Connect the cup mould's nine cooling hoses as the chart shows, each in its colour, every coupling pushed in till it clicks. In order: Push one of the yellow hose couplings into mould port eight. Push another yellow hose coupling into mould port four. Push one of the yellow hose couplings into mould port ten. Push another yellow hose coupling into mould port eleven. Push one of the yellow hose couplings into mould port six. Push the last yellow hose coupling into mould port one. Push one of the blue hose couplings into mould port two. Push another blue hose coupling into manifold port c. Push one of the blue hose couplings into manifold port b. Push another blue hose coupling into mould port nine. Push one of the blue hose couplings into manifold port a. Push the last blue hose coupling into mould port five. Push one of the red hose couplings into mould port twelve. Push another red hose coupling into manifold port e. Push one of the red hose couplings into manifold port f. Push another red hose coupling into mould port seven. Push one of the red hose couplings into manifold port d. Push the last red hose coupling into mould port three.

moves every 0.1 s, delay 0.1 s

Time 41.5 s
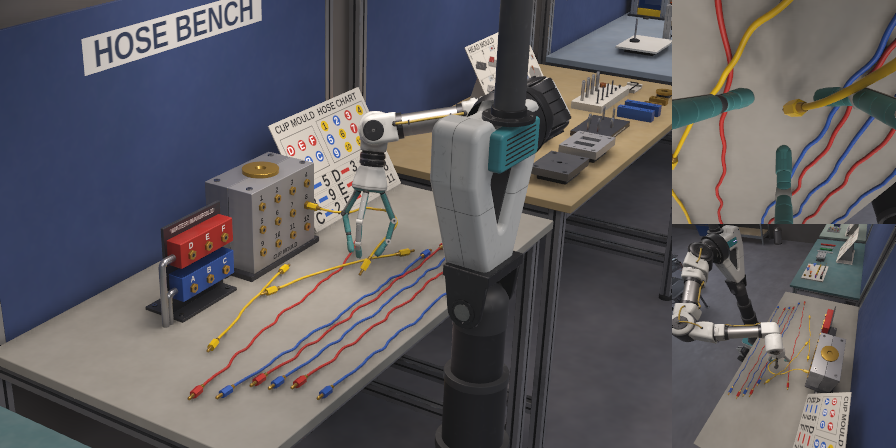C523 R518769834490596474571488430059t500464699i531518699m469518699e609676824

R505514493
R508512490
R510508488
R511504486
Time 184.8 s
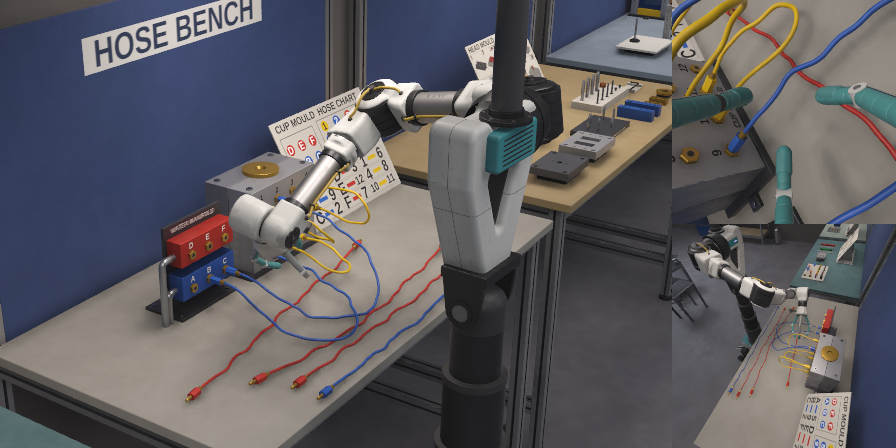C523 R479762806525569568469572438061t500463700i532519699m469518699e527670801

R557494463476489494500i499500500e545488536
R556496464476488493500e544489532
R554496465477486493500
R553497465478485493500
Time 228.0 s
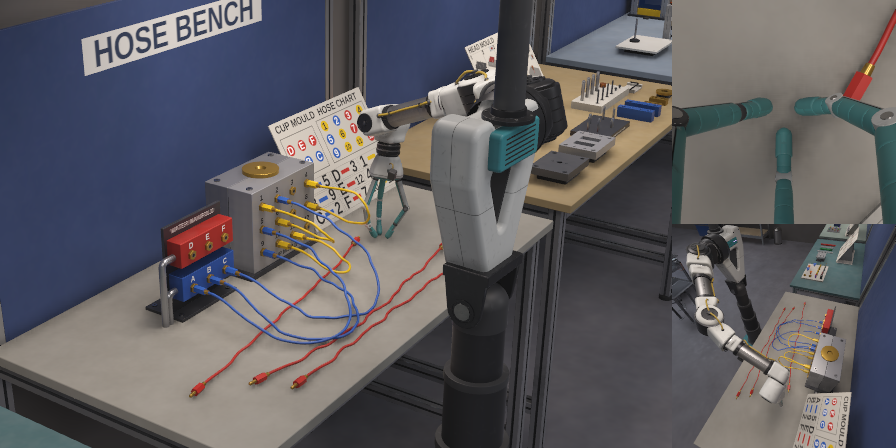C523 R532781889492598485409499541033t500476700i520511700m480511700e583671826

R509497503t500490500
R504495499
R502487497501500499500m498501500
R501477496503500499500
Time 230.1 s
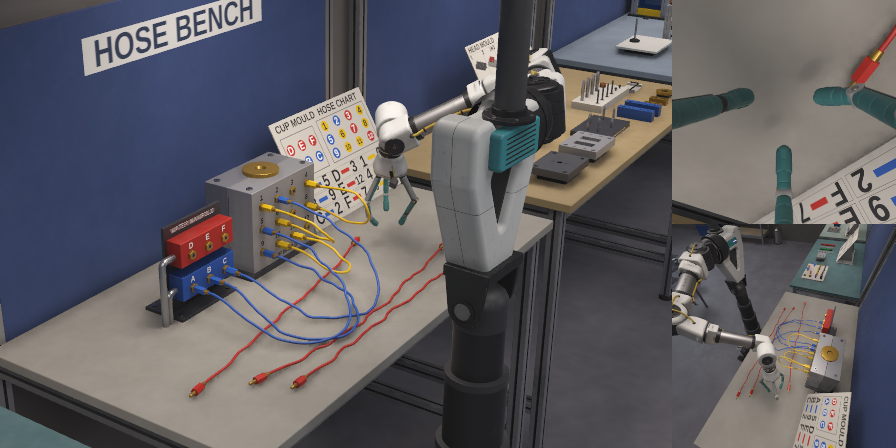C523 R534768885500596528410488542055t500466700i529517700m470517700e610659827

R484502494488494505500t500502499i497499499m502498499
R478504493483493506500t500515496i481489495m518489495
R473505492480491508500t500504500i497498500m503499500
R469505491479490509500m501500501
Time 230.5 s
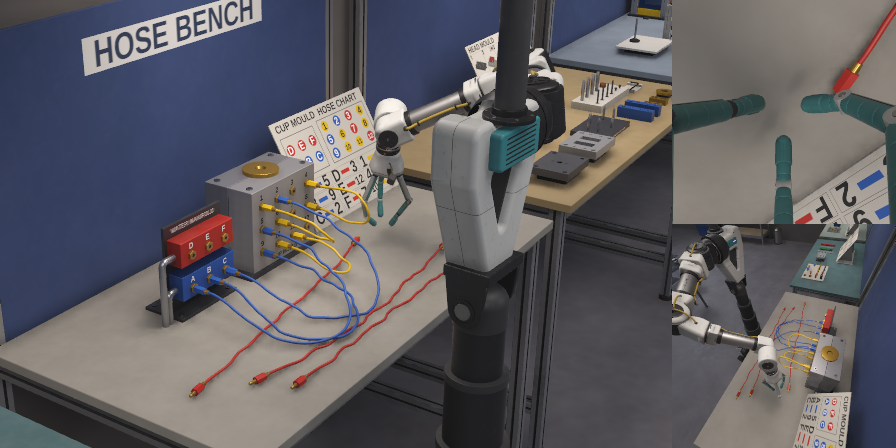C523 R528770882493599514408489538023t500481697i514508697m485509697e605659828

R469505491479490510500
R468505491479490511500
R469507489480490512500
R469510487481491512500m500500501
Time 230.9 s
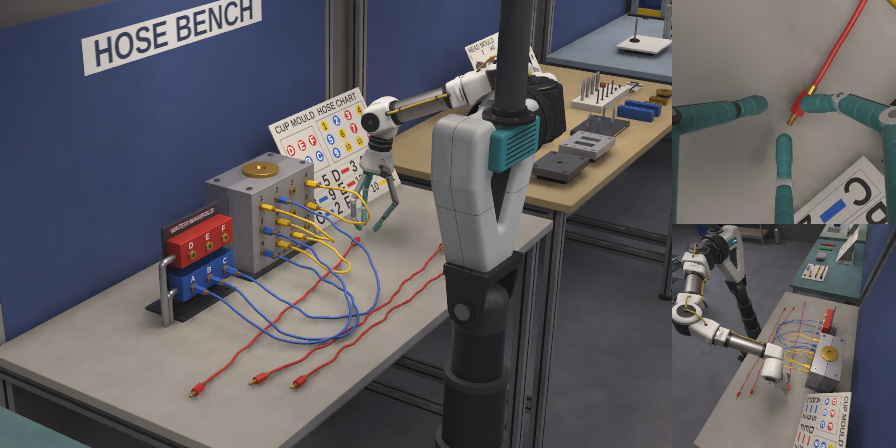C523 R518772879483598491406487531033t500477699i520511699m480512699e594663828

R474515485485493510500e455523494
R482519483
R490521485
R496518490
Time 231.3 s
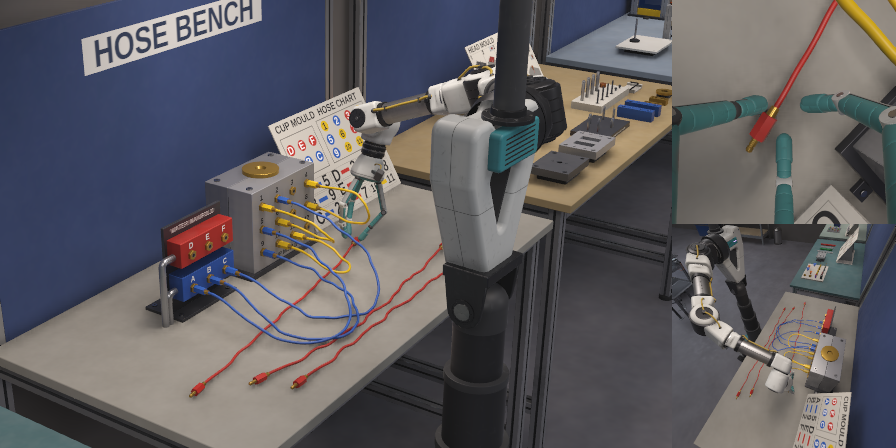C523 R512777875476594477406483528034t500477699i520511699m480512700e585668827

R499513494
hold
hold
hold
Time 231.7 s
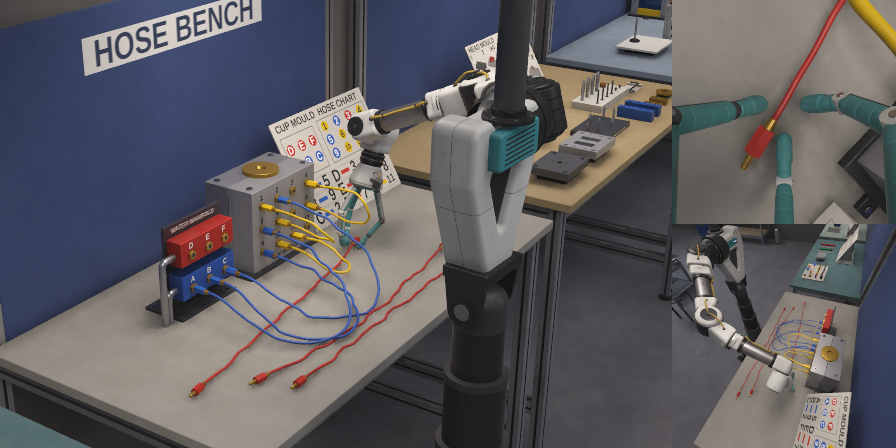C523 R511781873475594476406482528033t500477699i520511699m480512700e583671827

R500501498500499500500i499500500m501499500
Rt500504500i496498500m504497500
R500502498
Rt500504500i496498500m504497500
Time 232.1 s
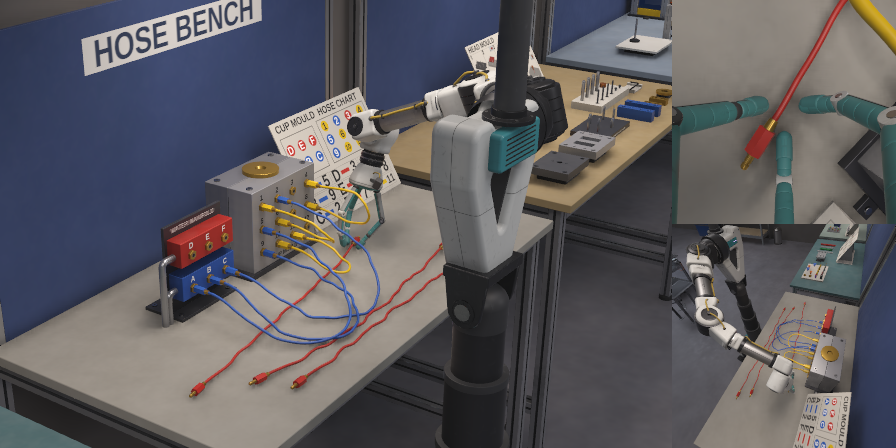C523 R511781873476594476405482527026t500481699i517510699m484510699e582671826

R500502497t500503500i496498500m504497500
Rt500503501i496498500m504497500
Rt500503501i496497500m504498500
Rt500503501i496497500m504498500
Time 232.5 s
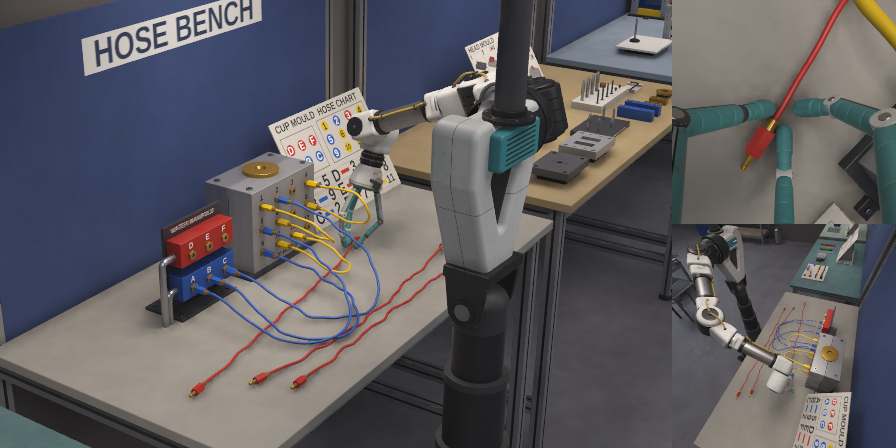C523 R511781873476594476405482527015t500486699i512507699m489506699e582671826

Rt500504500i496498500m504498500
Rt500504500i496498500m504498500
Rt500504500i496498500m500499500
Ri496497500
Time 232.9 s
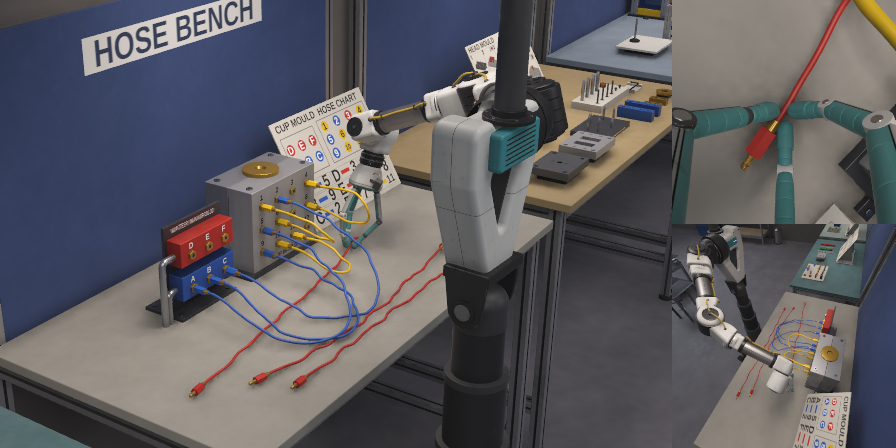C523 R511781873476594476405482527008t500489699i509505700m492506700e582671826

Rt500504501i495497500
Rt500505500i494496499
Rt500501500i493496499m500499500
Rt500502499i496497498
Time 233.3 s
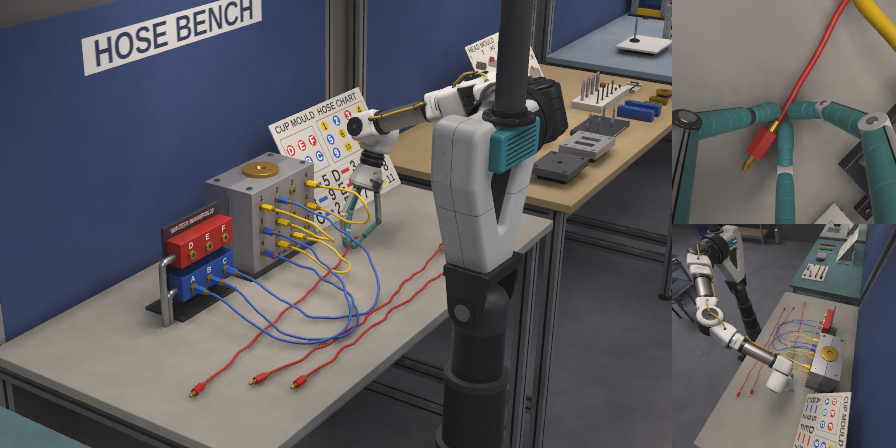C523 R511781873476594476405482527008t500490700i508505701m491507700e582671826

Rt500518493i476486488m521486490
Rt500535484i458475473m540475476
Rt500545475i445468458m551468462
Ri446468458m542471467
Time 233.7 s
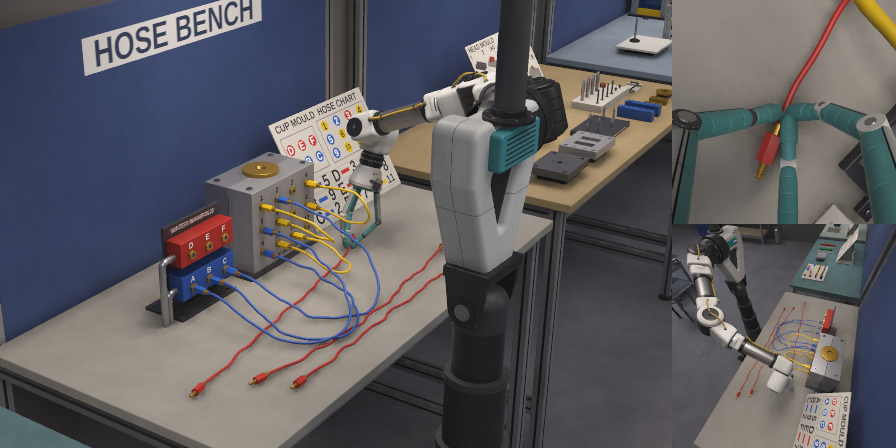C523 R510781873476594476405482527000t500492699i506504700m503504696e582671826

hold
hold
hold
R507496506500501500500
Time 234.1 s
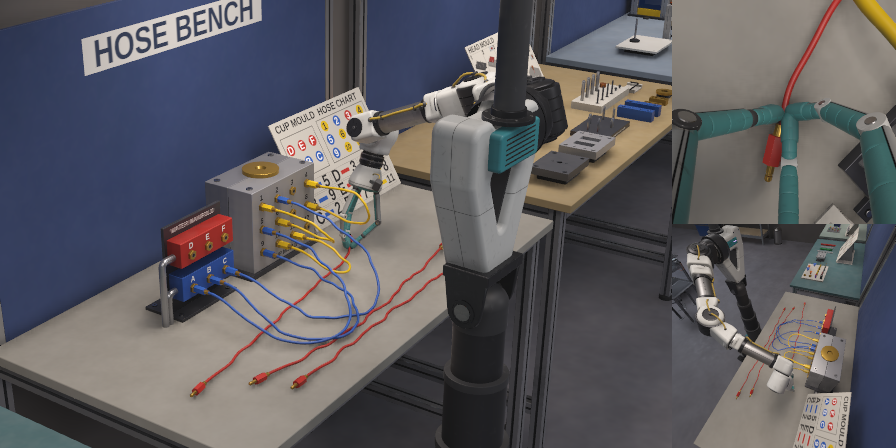C523 R510782873475594476405482527000t500493698i507504700m503504696e582672826

R514494513500502500500
R530493517500506500500t500540478i448470462m537473471
R544494516500509500500t500533484i456475472m529477479
R553495514501511500500t500526489i465480480m521482487
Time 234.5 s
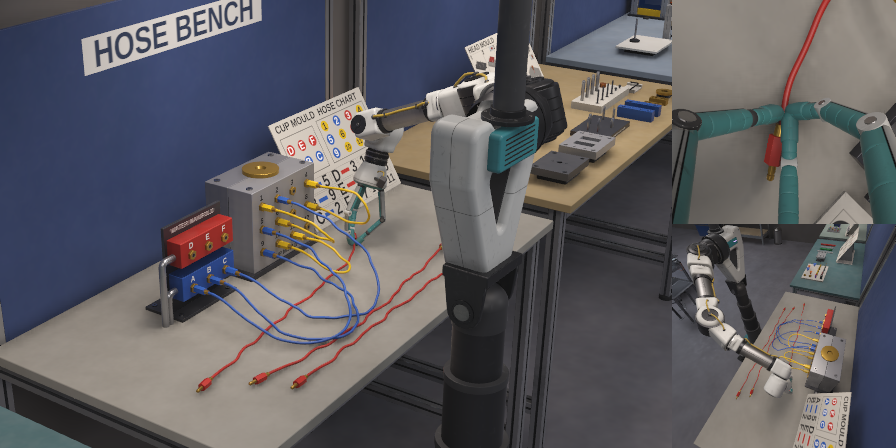C523 R517781878474594477407482531001t500493698i507504700m503504696e585671827

R554497513501511500500t500521492i471484485m514486491e537494503
R542499515500509500500
R528501516
R515501512i471483484
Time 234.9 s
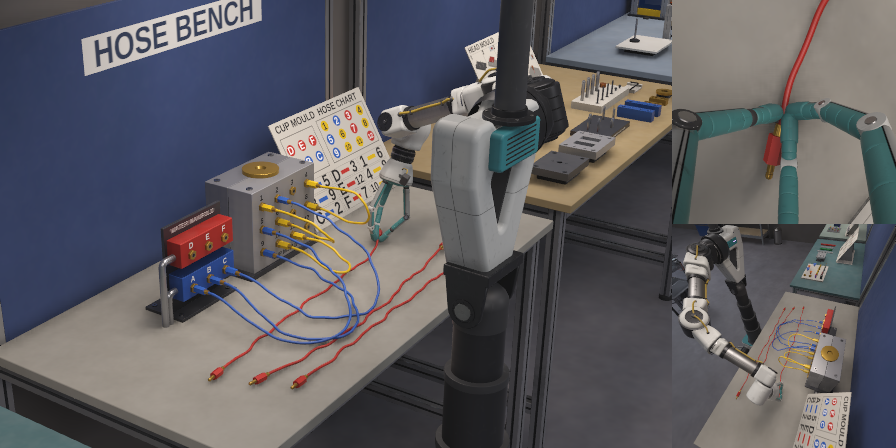C523 R530781882472594480410482540001t500492699i507504701m502504696e595669827

hold
hold
hold
hold
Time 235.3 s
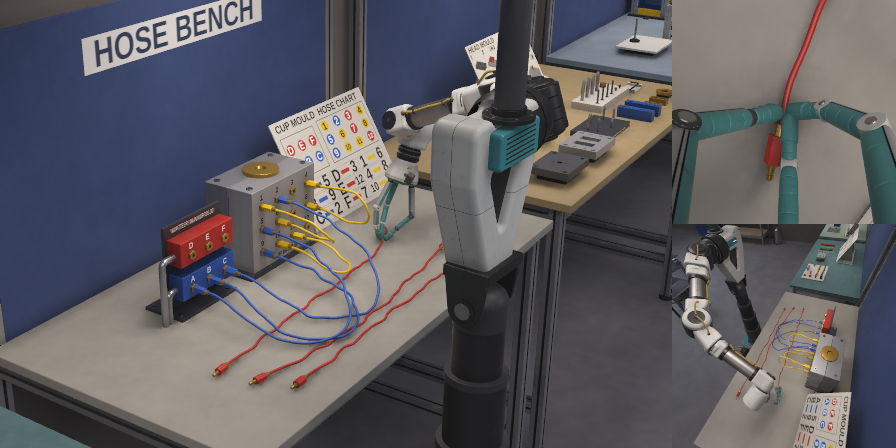C523 R532781885472594480411482541001t500492699i507504701m502504696e594670827

hold
hold
hold
hold
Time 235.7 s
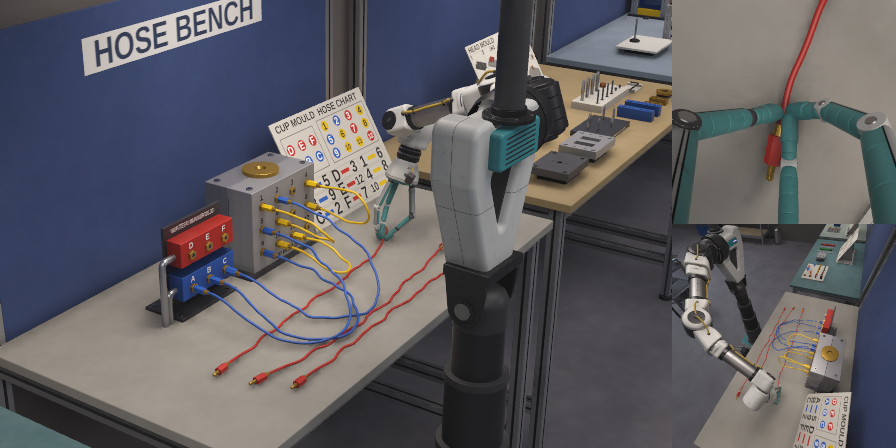C523 R532781885472594480411482541001t500492699i507504701m502504696e594670827

Rt500518492i474485486m512488492
Rt500501497i492495494m496497499
R500498498t500481500i515508498m475509503
Rt500473501i524514499m467514504
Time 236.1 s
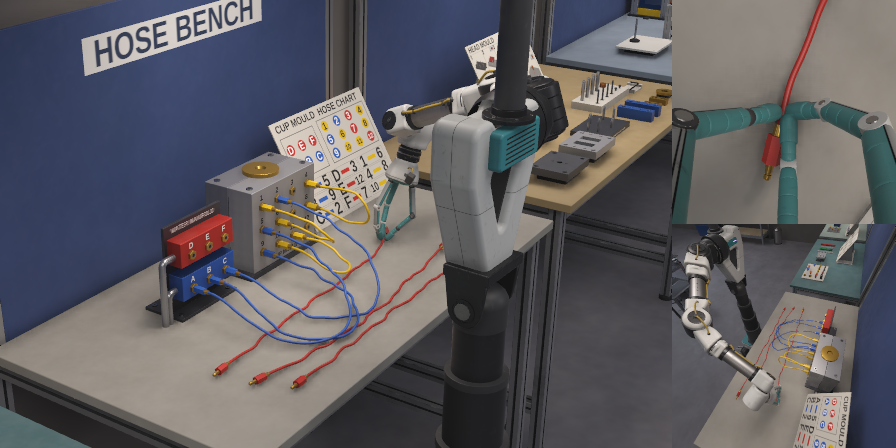C523 R532781885472594480411482541006t500487697i509504698m497504695e594670827

Rt500475502i524515501m467516504
Rt500484501i512508501m474512502
Rt500489501m480508502
Rt500491501m489504501
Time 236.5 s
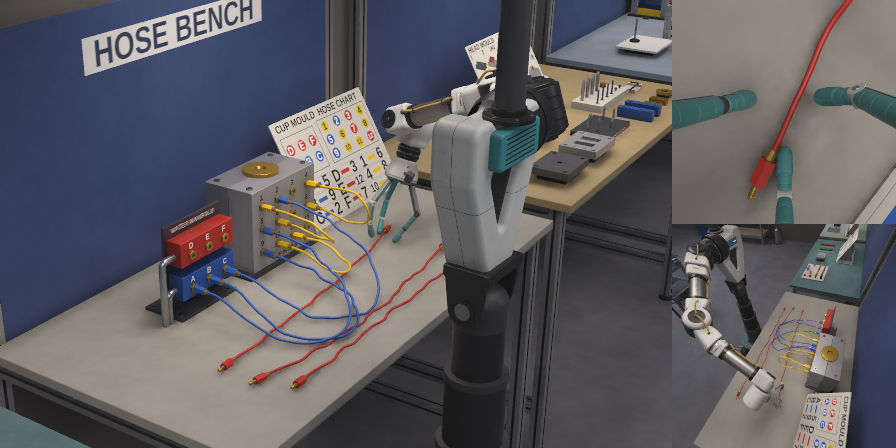C523 R532780885472594480411482541062t500464699i532518699m466521698e593670827

Rt500496501i498499500m494502501
Rt500512498i484491496m514491498
Rt500527493i467481489m533480491
R501501497t500536489i459476482m546472483
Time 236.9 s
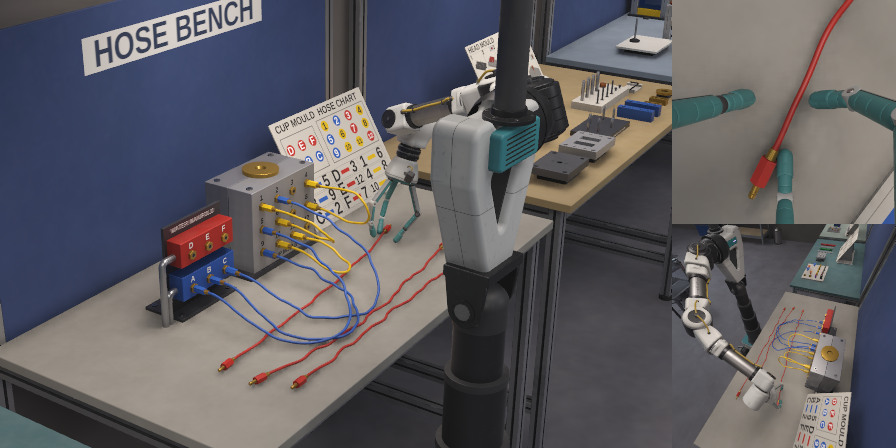C523 R532781885472594480411482541045t500471698i521513697m472517698e593670827

R500497497t500490504i514508505m492504504
R501494497t500473508i530518510m474516509
R501489497501500500500t500475506
R501481497502500499500t500487501
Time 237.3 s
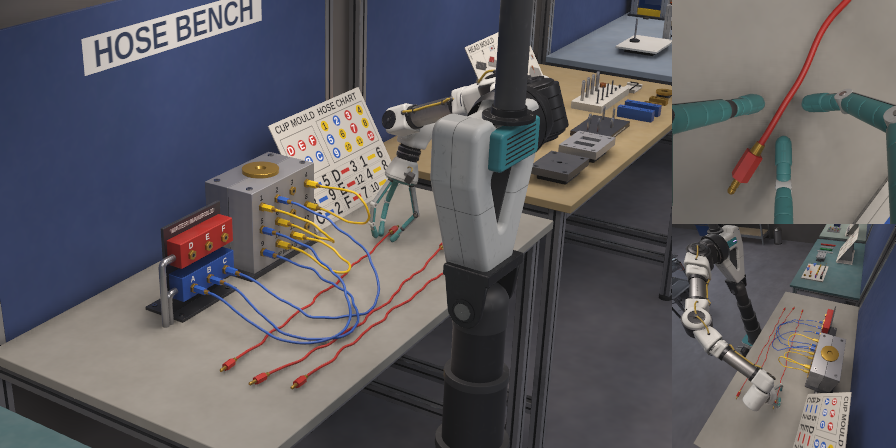C523 R532780885472594480411482541054t500467699i529516699m471517699e594670827

R501475497505501497500t500493501m496502500
R501473497510502494500t500499500m499500500
R501477496515503491500t500502500
R501483495518503489500m501500500
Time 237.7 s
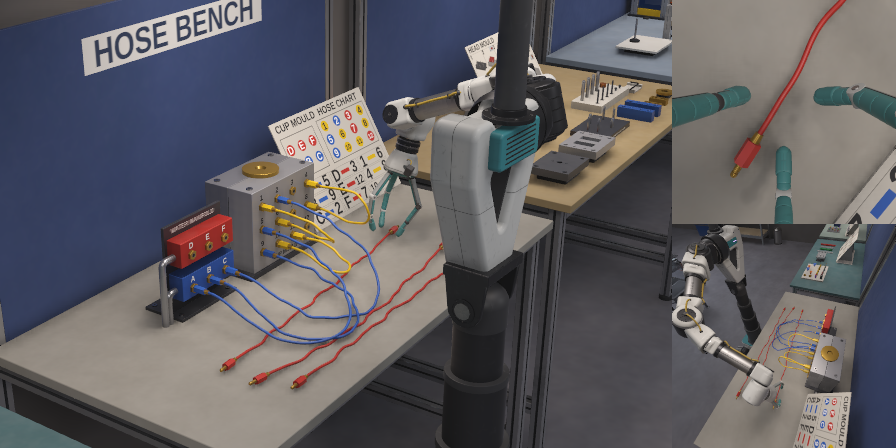C523 R533774886477597488410484541062t500462700i531518699m468518700e602664828

R500486494520503489500t500502500e520482500
R499488494521503489500
R499488494521503489500
R499489494520503490500
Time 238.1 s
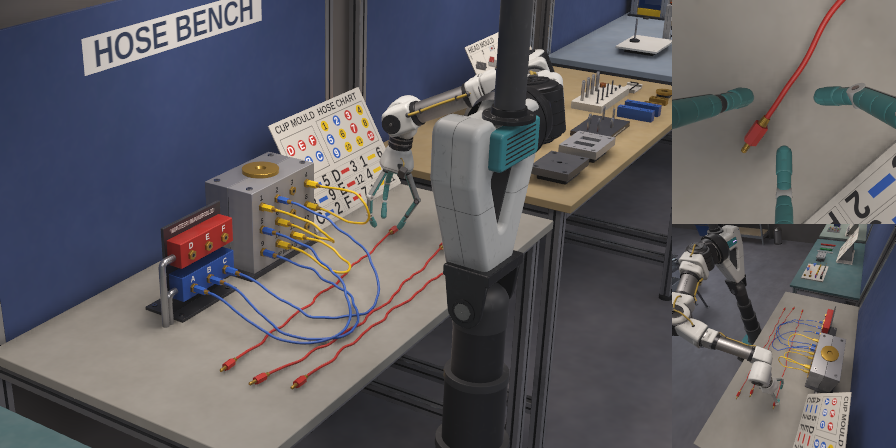C523 R534771886489599509410486541060t500464700i532518699m468518700e608659828

R499491495518503491500
R499492496515503493500
R500494497511502495500
hold
